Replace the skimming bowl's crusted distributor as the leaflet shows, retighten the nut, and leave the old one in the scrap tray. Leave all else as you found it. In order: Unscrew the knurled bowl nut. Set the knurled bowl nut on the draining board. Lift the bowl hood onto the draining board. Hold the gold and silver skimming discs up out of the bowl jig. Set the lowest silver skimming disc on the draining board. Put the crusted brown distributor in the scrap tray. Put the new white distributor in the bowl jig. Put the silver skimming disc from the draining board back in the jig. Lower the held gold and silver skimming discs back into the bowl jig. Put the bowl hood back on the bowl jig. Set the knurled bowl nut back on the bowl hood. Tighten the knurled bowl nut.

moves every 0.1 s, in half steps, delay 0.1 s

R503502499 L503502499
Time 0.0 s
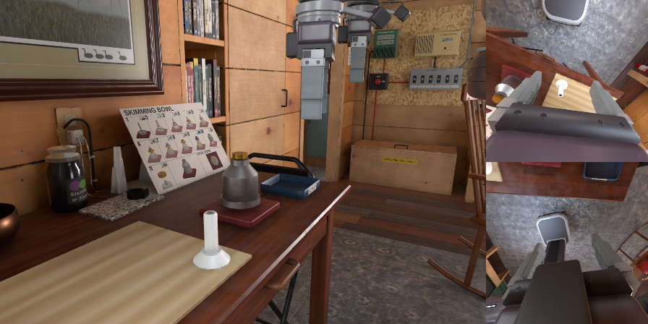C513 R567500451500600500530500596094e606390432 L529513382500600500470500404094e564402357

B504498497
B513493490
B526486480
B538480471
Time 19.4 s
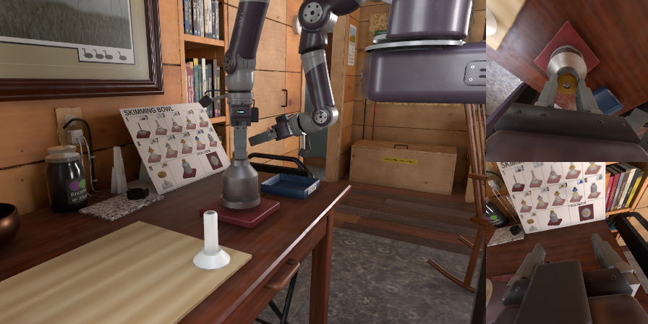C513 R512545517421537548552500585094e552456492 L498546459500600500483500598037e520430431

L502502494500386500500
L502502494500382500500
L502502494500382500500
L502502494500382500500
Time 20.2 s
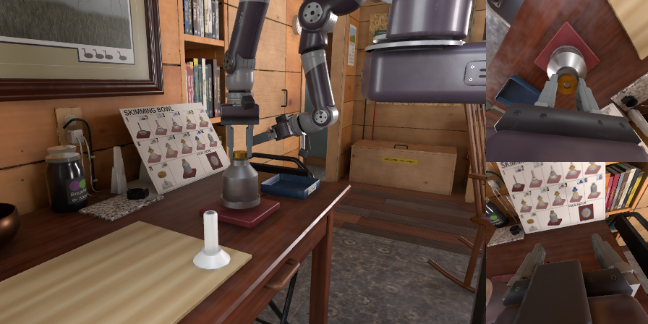C513 R512545517421537548552500585094e552456492 L498546459500600500403500475037e520430430

L505502493500384500500
L505502493500384500500
L505502493500384500500
L505502493500382500500
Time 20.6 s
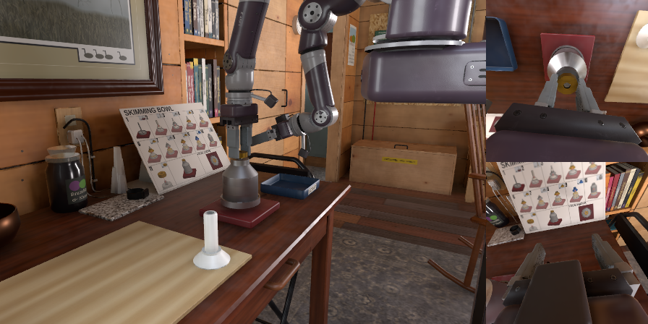C513 R512545517421537548552500585094e552456492 L498546459500600500453500412037e521430430

L504502495500382500500
L504502495500384500500
L504502495500382500500
L504502495500382500500
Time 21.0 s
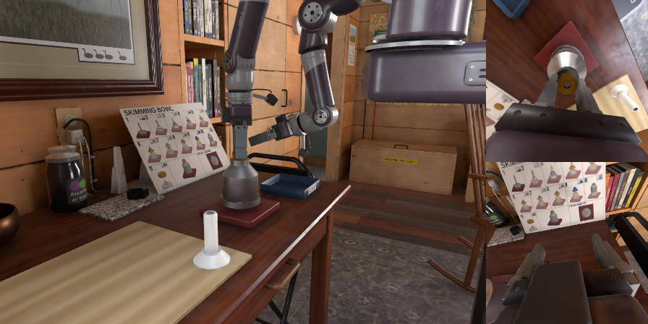C513 R512545517421537548552500585094e552456492 L498546459500600500535500406037e520430430

L504502495500384500500
L504502495500382500500
L504502495500382500500
L504502495500406500500
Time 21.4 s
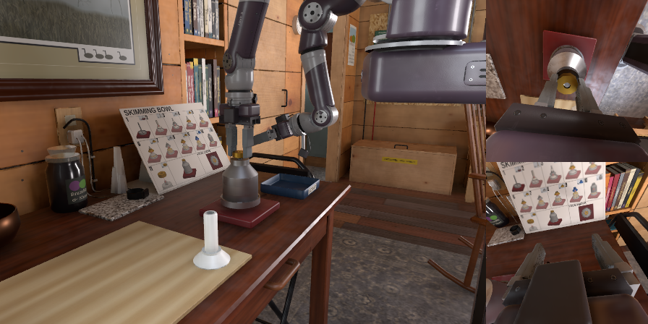C513 R512545517421537548552500585094e552456492 L498546459500600500593500463037e520430430

L504502495500452500500
L503502497500486500500
hold
hold
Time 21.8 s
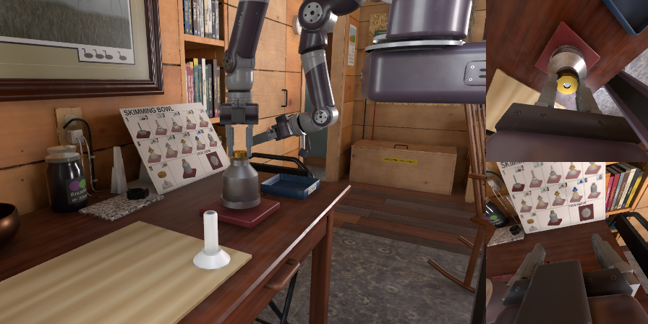C513 R512545517421537548552500585094e552456492 L498546459500600500600500494037e520430430

L503502497500500500520
hold
hold
L501502498
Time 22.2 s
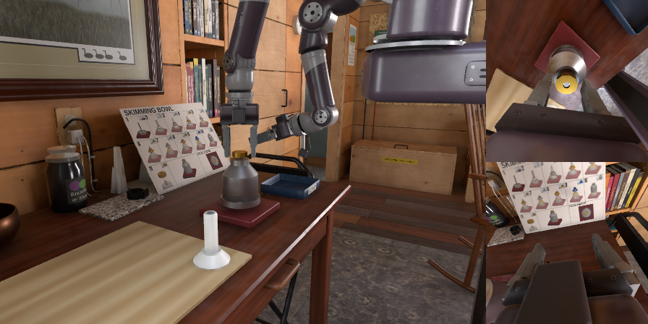C513 R512545517421537548552500585094e552456492 L498546459500600500600500494057e521430430

L501502498500524500500
L501502498500568500500
L501502498500602500500
L501502498502614501500
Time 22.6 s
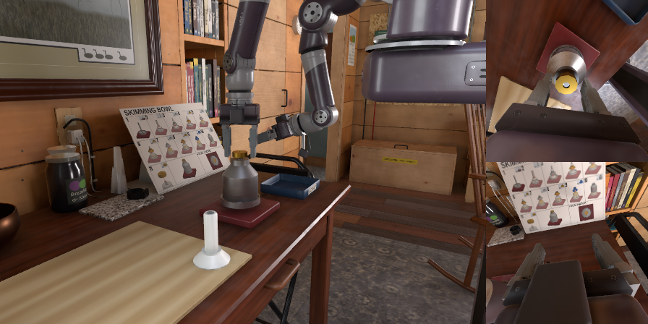C513 R512545517421537548552500585094e552456492 L498546459500600499593500463057e521430430

L501500498502616501500
L501500498500616500500
L501502498500614500500
L501502498500614500500
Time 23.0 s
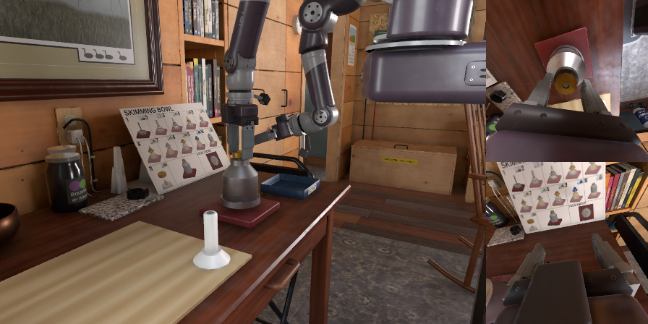C513 R512545517421537548552500585094e552456492 L498546459500600500535500406057e521430430

L501500498500616500500
L503500499500618500500
L503502499500616500500
L501502498500616500500
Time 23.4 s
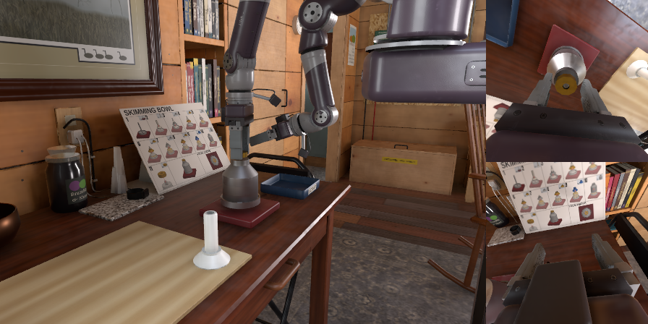C513 R512545517421537548552500585094e552456492 L498546459500600500454500411057e521430430

L501502498500616500500
L501502498500614500500
L503502499499616502500
L501500498499616502500
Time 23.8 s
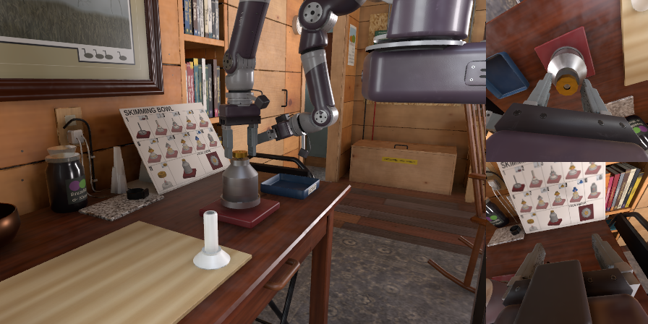C513 R512545517421537548552500585094e552456492 L498546459500600500403500475057e521430430

L501500498500616500500
L501500498500616500500
L501502498500614500500
L501502498500616500500
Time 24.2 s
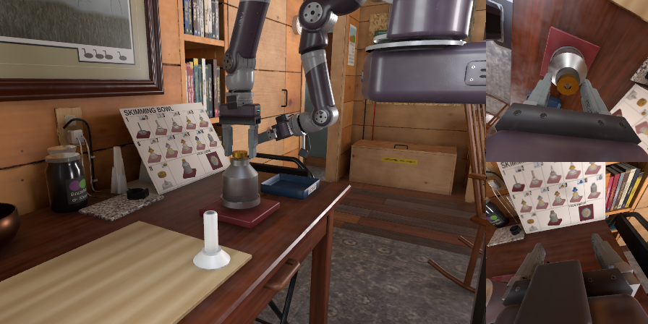C513 R512545517421537548552500585094e552456492 L498546459500600500417500556057e521430430

L501502498500616500500
L501502496500616500500
L503502497500590500500
L503500499500546500500
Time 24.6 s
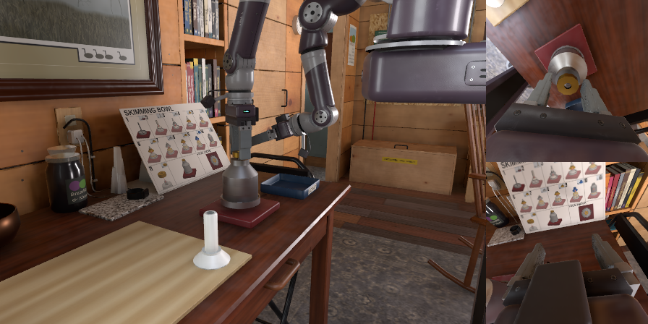C513 R512545517421537548552500585094e552456492 L498546459500600500484500599057e521431430

hold
hold
L501502498502500501469
hold
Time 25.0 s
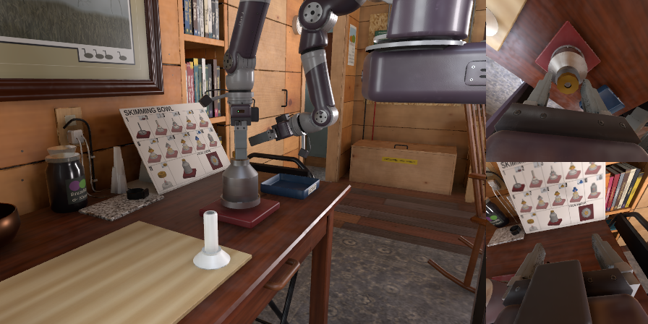C513 R512545517421537548552500585094e552456492 L498546459500600500495500600057e521430430

hold
hold
L502502494500474500500
L502502494500430500500
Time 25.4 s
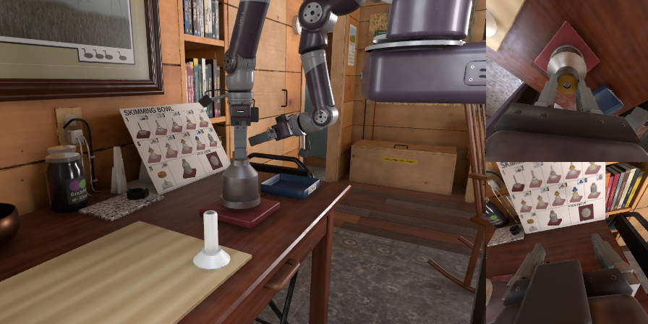C513 R512545517421537548552500585094e552456492 L498546459500600500494500600037e521430430

L502502494500396500500
L502502494500386500500
L502502494500382500500
L502502494500382500500
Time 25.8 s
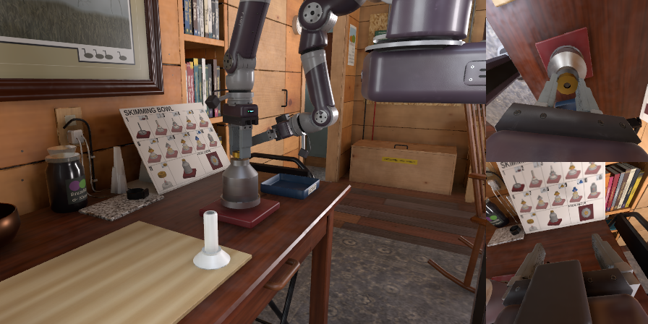C513 R512545517421537548552500585094e552456492 L498546459500600500430500571037e521430430

L503502493500384500500
L503502493500384500500
L503502493500382500500
L503502493500382500500
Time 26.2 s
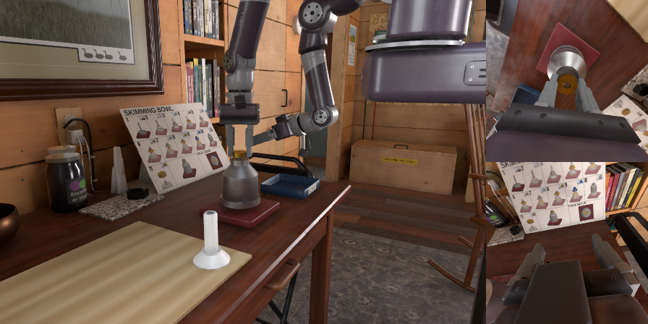C513 R512545517421537548552500585094e552456492 L498546459500600500400500496037e521430430

L503502493500382500500
L505502493500384500500
L505502493500382500500
L505502493500384500500
